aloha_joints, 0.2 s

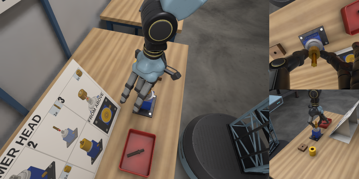R joints 12 31 12 114 -10 36 -45, 655 -27 137, 0 0 -100, 62 78 0, 25, tips 0 -25 175, 30 104 172, 0 23 178, -30 107 171. Torso joints 517. Camera 696 323 618, 2 -57 -82, -100 -6 2
[0.211, 0.546, 0.205, 1.985, -0.177, 0.627, -0.793, 0.16, 0.000, -0.025, 0.175, 0.030, 0.104, 0.172, 0.000, 0.023, 0.178, -0.030, 0.107, 0.171, 0.517]

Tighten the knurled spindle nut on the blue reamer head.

[0.115, 0.538, 0.088, 1.987, -0.074, 0.618, -0.428, 0.06, 0.000, -0.008, 0.169, 0.030, 0.100, 0.174, 0.000, -0.003, 0.167, -0.030, 0.107, 0.171, 0.517]
